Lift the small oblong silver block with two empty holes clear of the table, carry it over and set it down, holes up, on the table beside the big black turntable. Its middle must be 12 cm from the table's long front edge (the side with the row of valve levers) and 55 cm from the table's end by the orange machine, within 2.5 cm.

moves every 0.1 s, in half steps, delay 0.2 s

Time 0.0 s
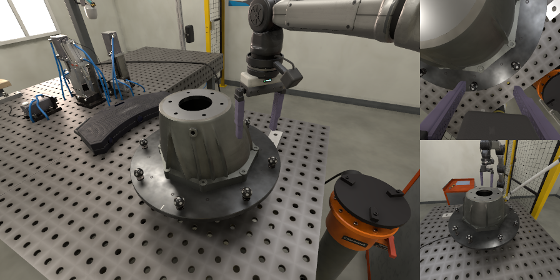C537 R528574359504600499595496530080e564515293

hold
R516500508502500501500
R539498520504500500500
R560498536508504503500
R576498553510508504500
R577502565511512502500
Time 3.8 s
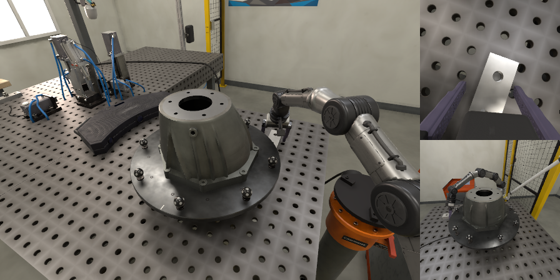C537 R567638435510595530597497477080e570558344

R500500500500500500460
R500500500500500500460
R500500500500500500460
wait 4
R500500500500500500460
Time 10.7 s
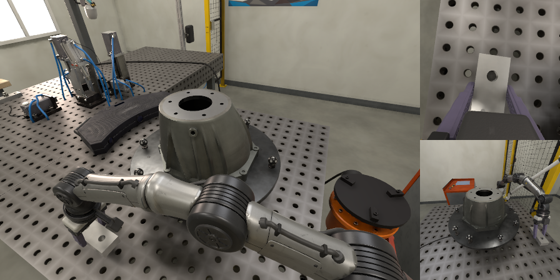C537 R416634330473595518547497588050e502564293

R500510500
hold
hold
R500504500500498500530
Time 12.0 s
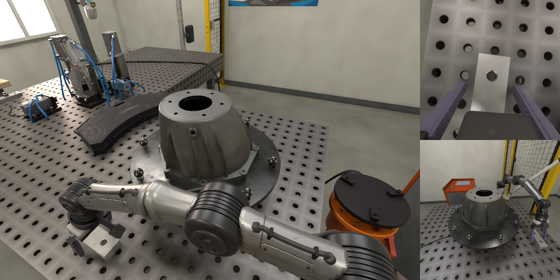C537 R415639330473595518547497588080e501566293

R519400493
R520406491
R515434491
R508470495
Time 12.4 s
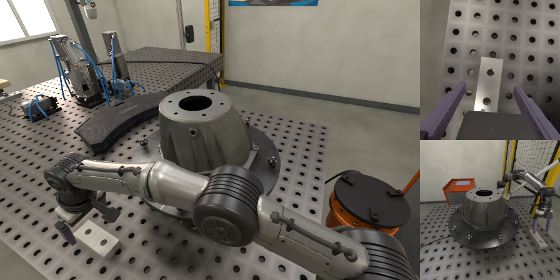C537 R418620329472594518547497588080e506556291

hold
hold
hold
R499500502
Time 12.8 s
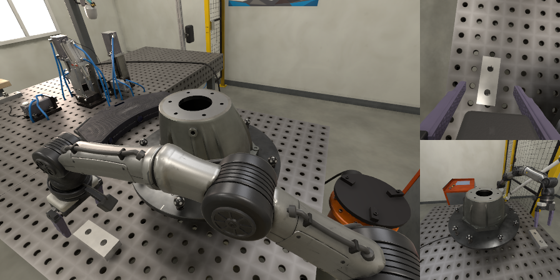C537 R420611328473595518547497588080e508551290

hold
hold
hold
hold
hold
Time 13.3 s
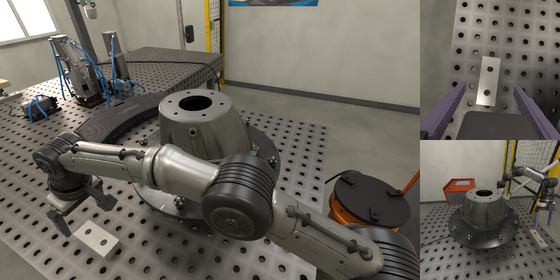C537 R420611328473595518547497588080e508552290

hold
hold
hold
hold
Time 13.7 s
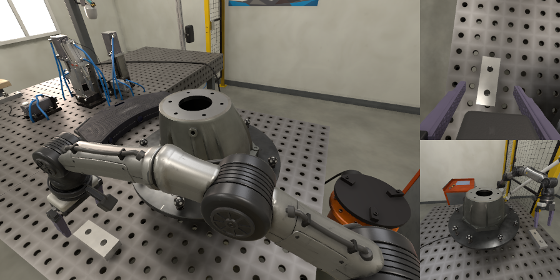C537 R420611328473595518547497588080e508552290

hold
hold
hold
hold
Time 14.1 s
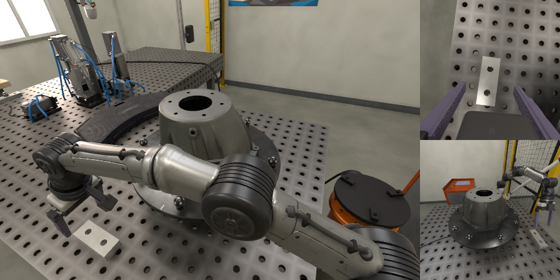C537 R420611328473595518547497588080e508552290

done
